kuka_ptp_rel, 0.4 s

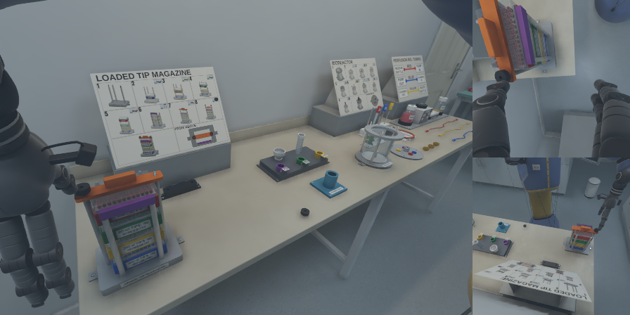R joints 126 -16 -120 73 -69 33 33, 792 278 250, 19 -14 -97, -78 59 -23, 152, tips 0 -91 177, 15 90 178, -15 91 178. Torso joints 605. Base. Camera 432 357 542, 44 -74 -50, -85 -53 4

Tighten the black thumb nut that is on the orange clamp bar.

PTP_REL {A1 0.64, A2 2.71, A3 -0.22, A4 3.34, A5 0.85, A6 -0.95, A7 0.46}
GRIP(145.0)
SET_thumb({thumb_x 0.0, thumb_y 0.1, thumb_z -0.1})
SET_torso({t1 -1.2})
SET_base({forward -0.1, left 0.1, turn_left 0.04})
